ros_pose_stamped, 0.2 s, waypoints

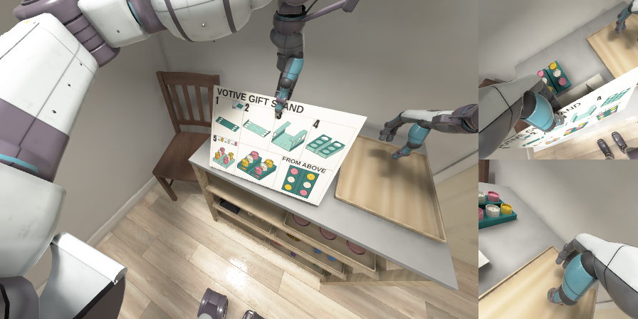R 744 -311 981, 0 0 -100, 97 22 0, 62, tips 21 17 153, 30 99 154, 6 99 155. L 618 69 1114, -50 0 -86, -86 0 50, 0, tips 22 -49 153, 29 -66 155, 6 -67 154. Base. Head 22 52. Camera 210 27 1375, 57 23 -79, 38 -93 0
right_pose: {position: {x: 0.7436, y: -0.3105, z: 0.9806}, orientation: {x: -0.623, y: -0.782, z: 0.002, w: 0.000}}
right_gripper: {position: 0.0621}
right_thumb: {thumb_x: 0.0213, thumb_y: 0.0166, thumb_z: 0.1530}
right_index: {index_x: 0.0302, index_y: 0.0990, index_z: 0.1544}
right_middle: {middle_x: 0.0056, middle_y: 0.0990, middle_z: 0.1546}
left_pose: {position: {x: 0.6180, y: 0.0694, z: 1.1142}, orientation: {x: 0.682, y: -0.683, z: -0.185, w: 0.185}}
left_gripper: {position: 0.0000}
left_thumb: {thumb_x: 0.0218, thumb_y: -0.0486, thumb_z: 0.1532}
left_index: {index_x: 0.0292, index_y: -0.0656, index_z: 0.1546}
left_middle: {middle_x: 0.0065, middle_y: -0.0672, middle_z: 0.1540}
base: {forward: 0.0000, left: 0.0000, turn_left: 0.000}
head: {pan: 0.385, tilt: 0.909}

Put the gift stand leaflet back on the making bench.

right_pose: {position: {x: 0.7428, y: -0.3095, z: 0.9816}, orientation: {x: -0.623, y: -0.783, z: 0.002, w: 0.000}}
right_gripper: {position: 0.0628}
right_thumb: {thumb_x: 0.0208, thumb_y: 0.0168, thumb_z: 0.1530}
right_index: {index_x: 0.0301, index_y: 0.0998, index_z: 0.1548}
right_middle: {middle_x: 0.0056, middle_y: 0.0989, middle_z: 0.1547}
left_pose: {position: {x: 0.6197, y: 0.0678, z: 1.1042}, orientation: {x: 0.682, y: -0.683, z: -0.183, w: 0.186}}
left_gripper: {position: 0.0004}
left_thumb: {thumb_x: 0.0259, thumb_y: -0.0786, thumb_z: 0.1403}
left_index: {index_x: 0.0288, index_y: -0.0469, index_z: 0.1465}
left_middle: {middle_x: 0.0063, middle_y: -0.0592, middle_z: 0.1499}
base: {forward: 0.0000, left: 0.0001, turn_left: 0.000}
head: {pan: 0.383, tilt: 0.907}
